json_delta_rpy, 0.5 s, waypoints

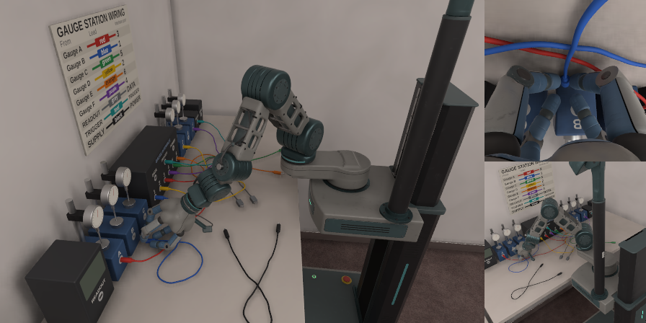R 635 289 885, 72 11 -69, 38 77 51, 25, tips 0 -21 156, 21 0 157, 0 23 158, -23 0 158. Base. Camera 287 956 1566, 11 -85 -52, -99 -13 0

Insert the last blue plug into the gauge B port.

{"arm": {"position": {"x": 0.0, "y": 0.0, "z": -4.8}, "rotation": {"roll": -0.1, "pitch": 0.3, "yaw": 0.1}, "grip": 0.00, "thumb": {"thumb_x": 0.0, "thumb_y": 12.3, "thumb_z": -4.5}, "index": {"index_x": -18.7, "index_y": 0.0, "index_z": -8.4}, "middle": {"middle_x": 0.0, "middle_y": -20.3, "middle_z": -9.3}, "ring": {"ring_x": 20.3, "ring_y": 0.0, "ring_z": -9.3}}, "base": {"forward": 0.1, "left": 0.0, "turn_left": 0.0}}
